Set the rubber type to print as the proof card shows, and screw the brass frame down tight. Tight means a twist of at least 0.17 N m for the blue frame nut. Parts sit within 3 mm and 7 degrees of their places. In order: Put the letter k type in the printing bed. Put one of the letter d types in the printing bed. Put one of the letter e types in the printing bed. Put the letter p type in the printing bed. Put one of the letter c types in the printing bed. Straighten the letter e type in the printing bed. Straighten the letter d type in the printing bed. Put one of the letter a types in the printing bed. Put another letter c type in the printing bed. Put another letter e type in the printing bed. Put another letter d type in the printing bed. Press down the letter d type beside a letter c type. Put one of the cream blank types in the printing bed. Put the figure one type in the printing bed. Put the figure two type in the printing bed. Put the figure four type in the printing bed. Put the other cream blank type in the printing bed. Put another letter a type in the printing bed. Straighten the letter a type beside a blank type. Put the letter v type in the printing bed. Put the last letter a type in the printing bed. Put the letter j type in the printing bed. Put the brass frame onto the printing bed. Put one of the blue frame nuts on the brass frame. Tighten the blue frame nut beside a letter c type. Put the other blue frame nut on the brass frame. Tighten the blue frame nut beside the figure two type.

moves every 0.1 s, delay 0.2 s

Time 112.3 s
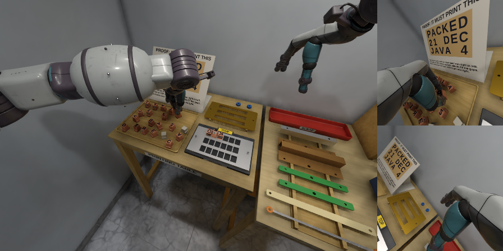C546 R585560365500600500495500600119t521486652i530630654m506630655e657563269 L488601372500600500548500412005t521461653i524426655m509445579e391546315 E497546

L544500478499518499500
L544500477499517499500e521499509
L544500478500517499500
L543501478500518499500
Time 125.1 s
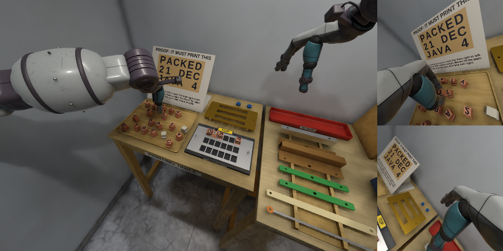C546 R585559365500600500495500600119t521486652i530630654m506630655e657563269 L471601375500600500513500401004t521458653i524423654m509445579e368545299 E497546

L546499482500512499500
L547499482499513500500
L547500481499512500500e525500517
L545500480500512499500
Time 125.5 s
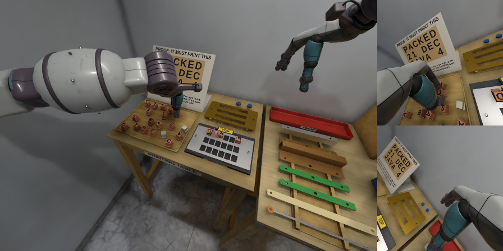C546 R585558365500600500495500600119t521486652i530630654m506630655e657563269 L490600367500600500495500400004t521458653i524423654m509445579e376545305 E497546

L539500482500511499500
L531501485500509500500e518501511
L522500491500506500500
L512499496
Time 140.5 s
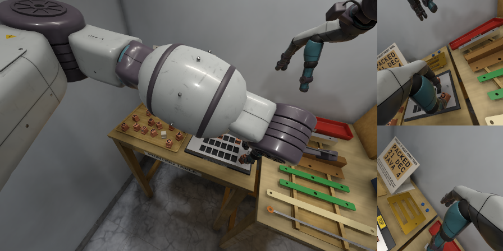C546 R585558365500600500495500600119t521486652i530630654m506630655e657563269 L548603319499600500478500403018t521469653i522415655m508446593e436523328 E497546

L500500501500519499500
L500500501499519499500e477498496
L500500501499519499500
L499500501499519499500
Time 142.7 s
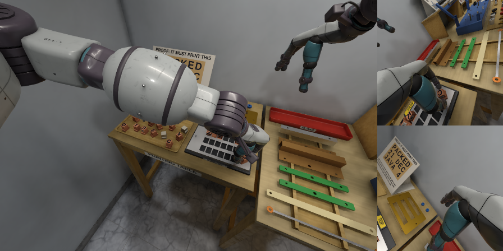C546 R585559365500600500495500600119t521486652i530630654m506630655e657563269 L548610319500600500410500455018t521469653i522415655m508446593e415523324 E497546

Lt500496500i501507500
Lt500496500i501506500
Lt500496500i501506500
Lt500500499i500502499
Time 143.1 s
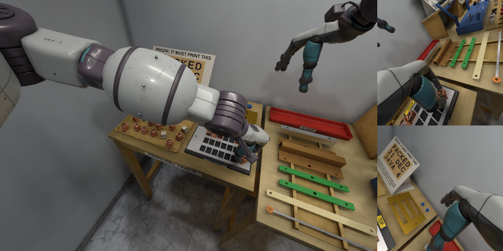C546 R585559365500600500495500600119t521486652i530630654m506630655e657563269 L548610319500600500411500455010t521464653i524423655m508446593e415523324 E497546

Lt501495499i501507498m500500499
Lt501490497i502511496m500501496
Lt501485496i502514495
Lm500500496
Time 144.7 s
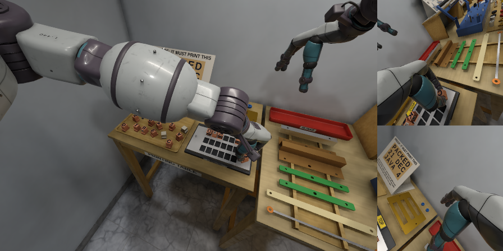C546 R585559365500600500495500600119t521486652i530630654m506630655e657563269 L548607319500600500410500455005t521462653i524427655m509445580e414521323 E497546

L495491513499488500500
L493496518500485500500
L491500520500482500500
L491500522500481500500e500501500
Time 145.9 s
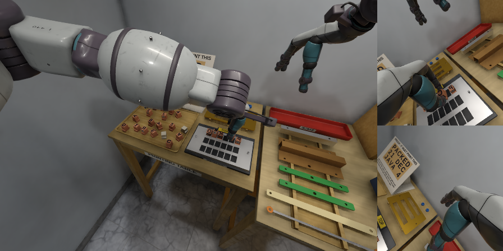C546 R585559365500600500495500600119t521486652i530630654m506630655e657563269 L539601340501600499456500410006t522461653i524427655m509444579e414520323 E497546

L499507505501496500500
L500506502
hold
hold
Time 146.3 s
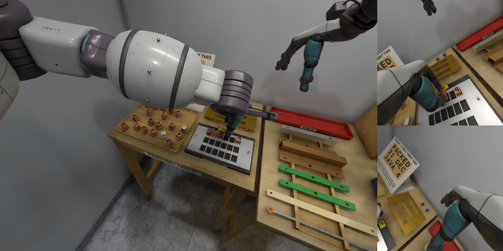C546 R585558365500600500495500600119t521486652i530630654m506630655e657563269 L538603345500600500468500405006t522461653i524427655m509444579e416521324 E497546

L500500500
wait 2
L499501500
L499503501500499500500
L499504502500498500500
L499505502500498500500
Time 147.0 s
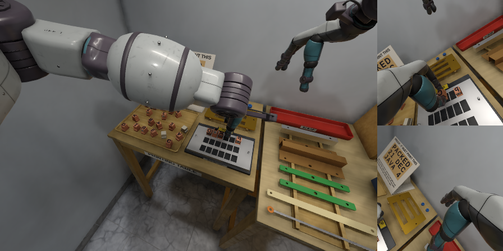C546 R585558365500600500495500600119t521486652i530630654m506630655e657563269 L538604345500600500468500405006t522461653i524427655m509444579e416521324 E497546

L499505501
L500505500
L500505500e503500500
Re500498498 L500506499
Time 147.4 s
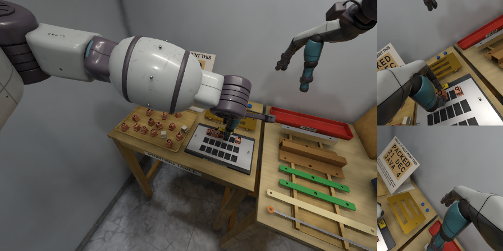C546 R585558365500600500495500600119t521486652i530630654m506630655e657563269 L537606346500600500470500405006t522461653i524427655m509444579e416523324 E497546

L500505500
L500507499
L500502502
L500503500
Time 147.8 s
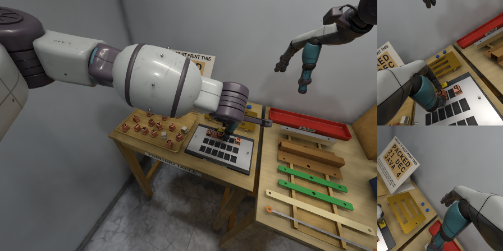C546 R585560365500600500495500600119t521486652i530630654m506630655e657564269 L537610346500600500470500405006t522462653i524427655m509444579e416526325 E497546

L500502500
L500502500
hold
L500502500
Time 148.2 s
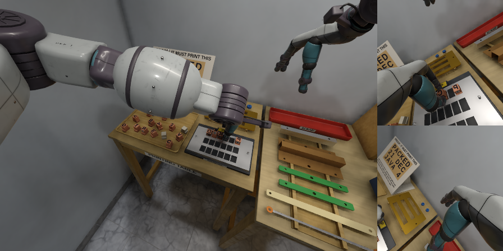C546 R585560365500600500495500600119t521486652i530630654m506630655e657564269 L537611346500600500470500405006t522461653i524427655m509444579e417526325 E497546

L500502499
hold
L500502499
L500500500
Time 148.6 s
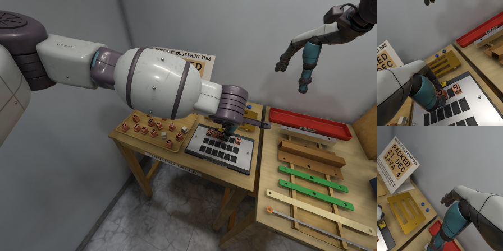C546 R585560365500600500495500600119t521486652i530630654m506630655e657564269 L537611346500600500470500405006t522461653i524427655m509444579e417527325 E497546

hold
hold
hold
hold
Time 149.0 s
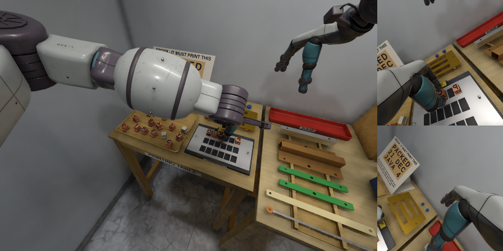C546 R585560365500600500495500600119t521486652i530630654m506630655e657564269 L537611346500600500470500405006t522461652i524426655m509444579e417527325 E497546

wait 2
L499501499
L499502499
hold
L500503500
hold
L499502499
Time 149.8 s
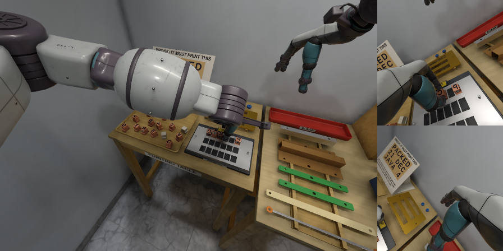C546 R585560365500600500495500600119t521486652i530630654m506630655e657564269 L537612346501600500470500405006t522461652i524426655m509444579e416527325 E497546

L499502499
hold
L500502500
hold
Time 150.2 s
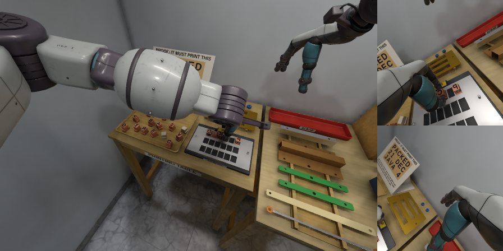C546 R585560365500600500495500600119t521486652i530630654m506630655e657564269 L537612346501600500470500405005t522461652i524426655m509444579e416527325 E497546

L500502500
hold
hold
hold
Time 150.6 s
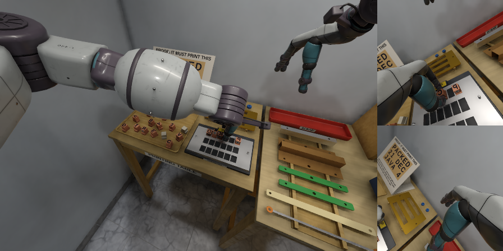C546 R585560365500600500495500600119t521486652i530630654m506630655e657564269 L538612346501600500470500405005t522461652i524426655m509444579e417527325 E497546

hold
L500500499
L500501500
hold
L500502500
L500502500
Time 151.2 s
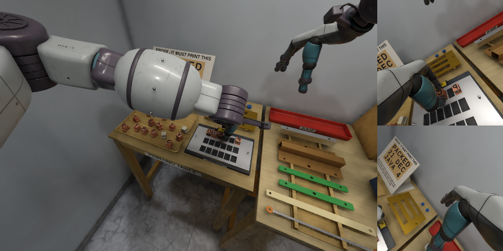C546 R585560365500600500495500600119t521486652i530630654m506630655e657564269 L538612346500600500470500405005t522461652i524426655m509444579e417527325 E497546

L500503500
L500502499
L499499499
L499499500
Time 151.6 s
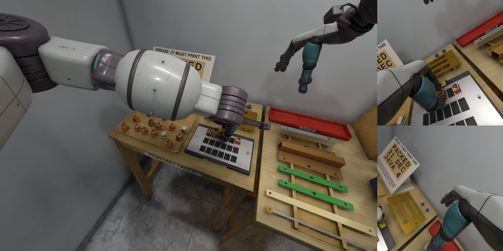C546 R585560365500600500495500600119t521486652i530630654m506630655e657564269 L538613346500600500470500405005t522461652i524426655m509444579e417528325 E497546

L500501500
L500502500
L500502500
L500503500
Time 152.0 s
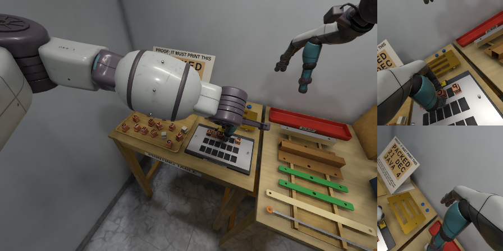C546 R585560365500600500495500600119t521486652i530630654m506630655e657564269 L538613346501600500470500405005t522461652i524426655m509444579e417528325 E497546

hold
L500502500
L500503500
L500503500501499500500
hold
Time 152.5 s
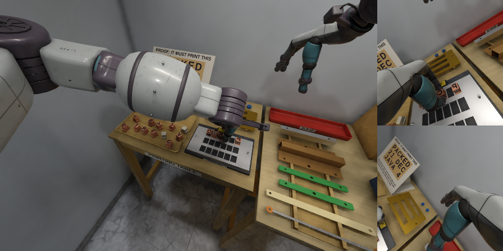C546 R585560365500600500495500600119t521486652i530630654m506630655e657564269 L538613346501600500470500405006t522461652i524426655m509444579e417529325 E497546

L499503500500500499500
hold
L500500500500500500500
hold
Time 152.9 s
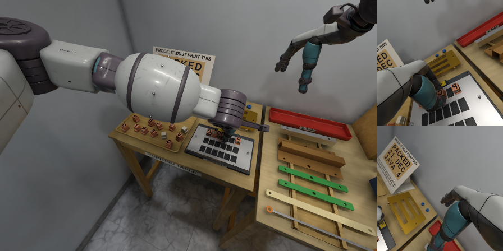C546 R585560365500600500495500600119t521486652i530630654m506630655e657564269 L537613346502600501470502404006t522461652i524427655m509444579e416529325 E497546

hold
hold
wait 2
L500499501499500501500
L500498501498500501500t501491498i501511496
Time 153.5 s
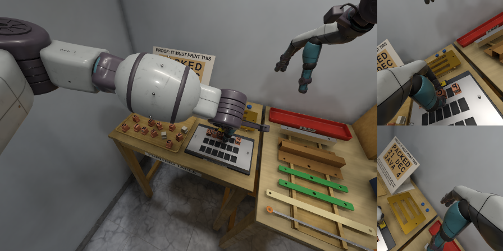C546 R585560365500600500495500600119t521486652i530630654m506630655e657564269 L538613346501600501471502404006t522461652i524426655m509444579e416529325 E497546

L500498500t500497499i500504499
Lt500501500i500499500
L500499500
Li500499500
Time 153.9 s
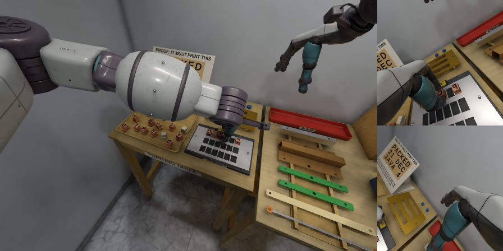C546 R585560365500600500495500600119t521486652i530630654m506630655e657564269 L537613346501600500471500404007t522462653i524426655m509444579e416529325 E497546

L500500500500500501500t500501500i500499500
Lt500503500i500497500
Lt501505500i500496500
Lt500503500m500501502
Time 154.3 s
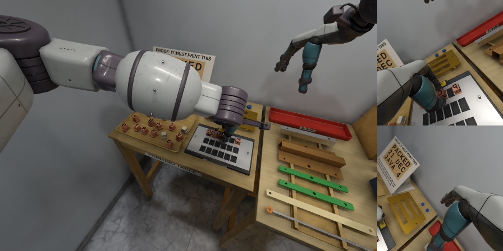C546 R585560365500600500495500600119t521486652i530630654m506630655e657564269 L537613346500600500471500404009t522463653i524424655m509444579e417528325 E497546

Li499496499m500499505
Lt500499501i499497500m500502509
Li499498500m500501508
Lt500499500m500500505
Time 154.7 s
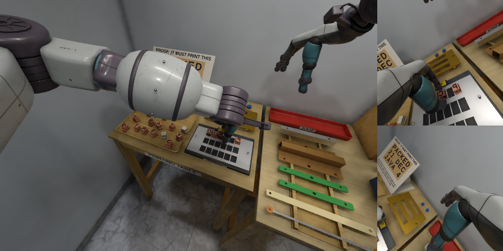C546 R585560365500600500495500600119t521486652i530630654m506630655e657564269 L537613346500600500471500404015t522467653i524420655m509444581e417528325 E497546

Lm500500503
Lm500500503
hold
L501499500m500500502
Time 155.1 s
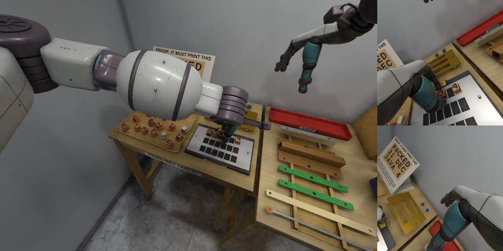C546 R585560365500600500495500600119t521486652i530630654m506630655e657564269 L537613346500600500471500404014t522466653i523418655m509446590e417528325 E497546

L501497500m500500502
L501492500
L500487501t500502500i500499500
L498484502499500500500e497488498
L495484504497501501500i500499500
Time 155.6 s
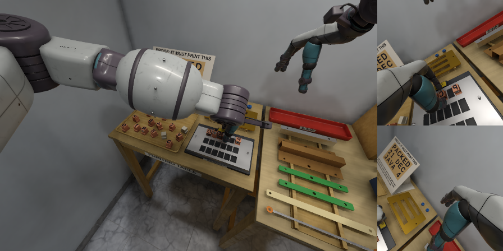C546 R585560365500600500495500600119t521486652i530630654m506630655e657564269 L538611346500600500471500404014t522466653i523418655m509446593e417528325 E497546

L491489508493501503500
L488494512490501504500
L485500514488502505500
L485504515488502504500
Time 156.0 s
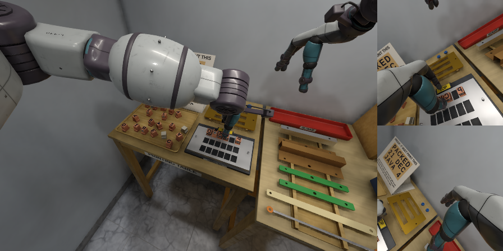C546 R585559365500600500495500600119t521486652i530630654m506630655e657563269 L536604348498600495470495405017t522468653i523417655m509445593e415522324 E497546

L488509510491502503500e496502499
L491514504495501502500
L495515499498500501500
L497515497
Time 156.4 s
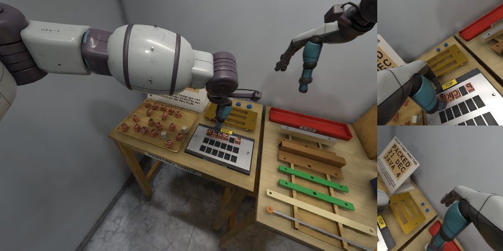C546 R585560365500600500495500600119t521486652i530630654m506630655e657563268 L529607353491597479468477408017t522468653i523417655m509445593e413524323 E497546

L499510499
L499506499
hold
L499503499i499498500
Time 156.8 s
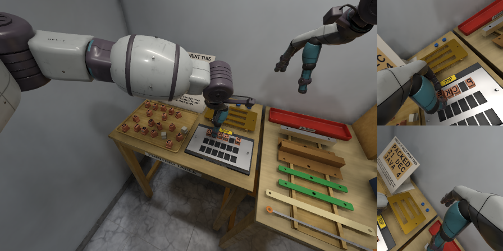C546 R585560365500600500495500600119t521486652i530630654m506630655e657564269 L528612352491597478468476408016t522468653i523418655m509445593e412527323 E497546

hold
Li499498500
hold
L499503499503500499500i499497500
L498503498506500498500i499497501
L498503497508500497500e493500498
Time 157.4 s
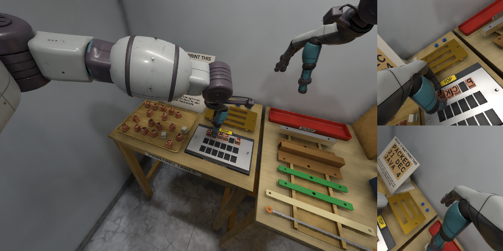C546 R585560365500600500495500600119t521486652i530630654m506630655e657564269 L528612352491597478468476408016t522468653i523417654m509445593e412527323 E497546

Re500501501 L498503497508500497500i499496501
L499502498505500498500
Lt500499500i500500501
Lt500496500i501506500
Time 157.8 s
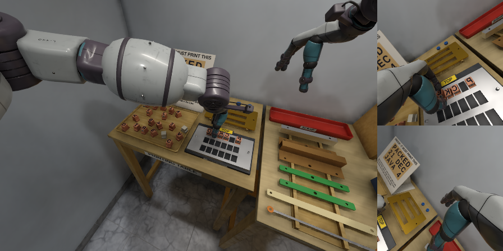C546 R585559365500600500495500600119t521486652i530630654m506630655e657563269 L528611351495599489467488406016t522468653i523417655m509445593e409525322 E497546

Li501507500
Lt499496500i501508499
Li501507499
Lt500501500i501503499
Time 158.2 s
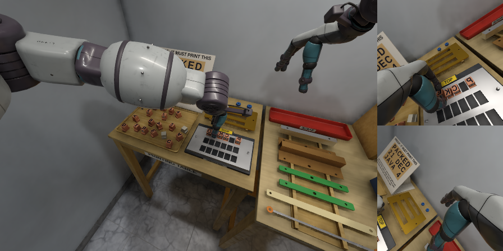C546 R585559365500600500495500600119t521486652i530630654m506630655e657563269 L528612352496599490467490406012t522465653i523419655m509445593e408526322 E497546

Lt500497499i501506498m500500498
Li501507498m500501496
Lt500496499
Lt500495499m500500496
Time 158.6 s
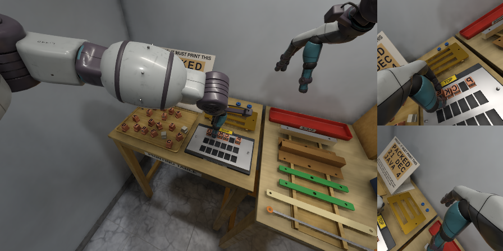C546 R585559365500600500495500600119t521486652i530630654m506630655e657563269 L528612352496599490467489406010t521464653i524422655m509445593e409526322 E497546

Lt501494499i501506499m500500496
Lt501494499m500500496
Lt501493498i501508498m500500496
Lt501492498i501510497m500500496
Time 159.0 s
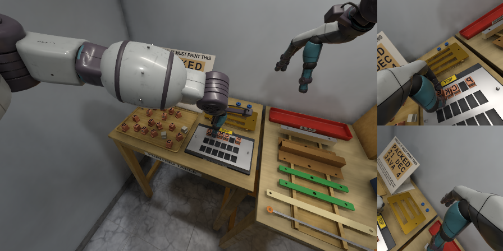C546 R585559365500600500495500600119t521486652i530630654m506630655e657563269 L528612351496599490467489406007t521463653i524425654m509446587e409526322 E497546

L500501500m500500496
L501501500501500500500m500500497
L500500499504500498500m500499497
L499500497508500496500t501492498
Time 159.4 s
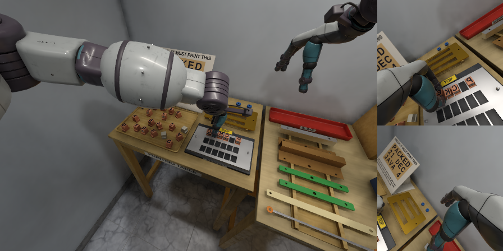C546 R585559365500600500495500600119t521486652i530630654m506630655e657563269 L528612352496599490467489406006t522462652i524426654m509446582e409526322 E497546

L499500496510500496500m500499498
L499501496510500496500
L499501496510500496500
L499502496510500496500
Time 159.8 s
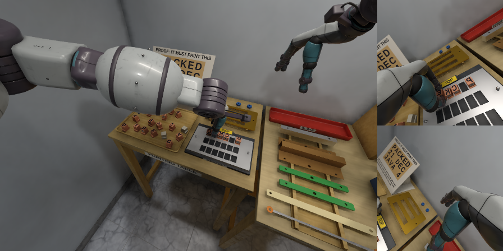C546 R585559365500600500495500600119t521486652i530630654m506630655e657563269 L528612351500600499467499406006t521462652i524426654m509445579e406527321 E497546

L499502496510500496500
L499503497509500496500e494510498
L500503498506500497500
hold
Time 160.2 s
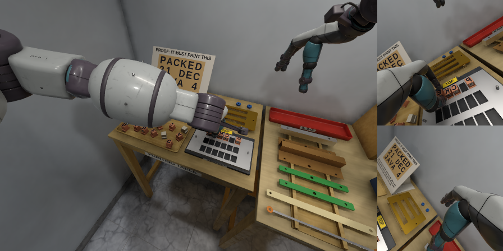C546 R585559365500600500495500600119t521486652i530630654m506630655e657563269 L527611350506599513468514406006t521461652i524426654m509444578e403531321 E497546

hold
hold
L500500500
L500501500
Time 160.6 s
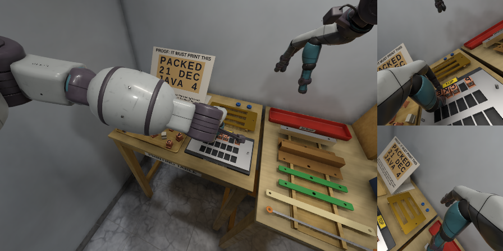C546 R585560365500600500495500600119t521486652i530630654m506630655e657563268 L527613350508598518468520407006t521462652i524426654m509444578e402534320 E497546

L500502501
L500502501
L500503501
L500500500
hold
